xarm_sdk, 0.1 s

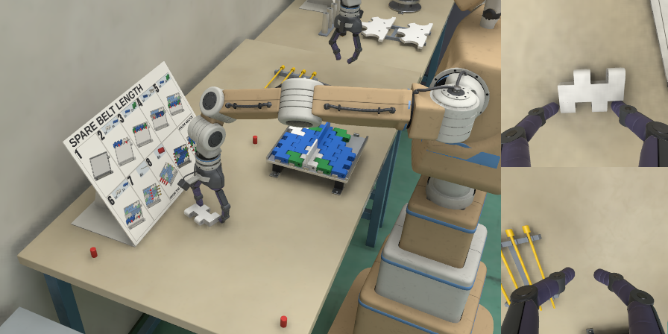R 441 -308 1002, 0 0 -100, -98 18 0, 24, tips 0 -21 146, 0 20 146. L 519 405 878, 0 0 -100, 95 -30 0, 68, tips 0 43 146, 0 -41 147. Base. Camera -63 1286 1830, 37 -70 -61, -88 -47 0
right.set_servo_cartesian([440.8, -308.1, 1002.2, 179.8, 0.1, -100.2])
right.set_gripper_position(160)
right.move_thumb(0.0, -20.7, 146.1)
right.move_index(0.0, 19.8, 146.3)
left.set_servo_cartesian([519.2, 404.7, 878.1, 179.9, -0.1, 72.7])
left.set_gripper_position(456)
left.move_thumb(0.0, 42.8, 146.4)
left.move_index(0.0, -41.4, 146.7)
base.move(0.0, 0.0, 0.0)

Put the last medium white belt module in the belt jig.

right.set_gripper_position(162)
right.move_thumb(0.0, -20.5, 146.3)
right.move_index(0.0, 20.1, 146.4)
left.set_servo_cartesian([518.5, 404.2, 878.1, 179.9, -0.1, 72.7])
left.set_gripper_position(458)
left.move_thumb(0.0, 43.5, 146.0)
left.move_index(0.0, -41.7, 146.7)
